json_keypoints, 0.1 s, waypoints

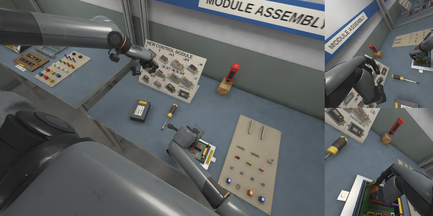R 451 46 917, -6 0 -100, 94 -33 -5, 5, tips 17 31 124, 25 60 125, 6 45 63, -14 43 56. L 487 329 1225, 0 0 -100, -76 65 0, 16, tips 18 -24 108, 26 -69 109, 6 -44 75, -13 -40 67. Base. Head 29 56. Camera 112 35 1650, 49 27 -83, 48 -88 0
{"right": {"points": [457.4, 46.6, 1036.9, 438.8, 50.5, 917.8, 462.5, 42.4, 916.4], "thumb": [16.9, 30.7, 123.8], "index": [24.7, 59.9, 124.9], "middle": [5.6, 44.7, 63.1], "ring": [-13.6, 43.2, 56.0]}, "left": {"points": [487.8, 329.1, 1344.6, 473.6, 340.5, 1224.6, 501.3, 317.0, 1224.6], "thumb": [17.7, -23.7, 107.7], "index": [26.0, -69.2, 109.2], "middle": [5.6, -43.9, 74.7], "ring": [-13.1, -40.3, 66.9]}, "base": [0.0, 0.0, 0.000], "head": [0.505, 0.973]}

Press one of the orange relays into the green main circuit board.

{"right": {"points": [457.4, 47.2, 1028.8, 441.3, 49.7, 909.5, 460.2, 43.3, 908.5], "thumb": [22.7, 53.1, 116.5], "index": [22.7, 38.5, 115.2], "middle": [5.6, 44.7, 63.0], "ring": [-13.5, 43.3, 55.9]}, "left": {"points": [488.3, 329.6, 1344.8, 473.9, 341.1, 1224.8, 501.8, 317.5, 1224.8], "thumb": [17.8, -23.3, 107.7], "index": [25.6, -68.6, 109.6], "middle": [5.6, -43.9, 74.8], "ring": [-13.2, -40.1, 66.1]}, "base": [-0.1, 0.0, 0.000], "head": [0.503, 0.972]}
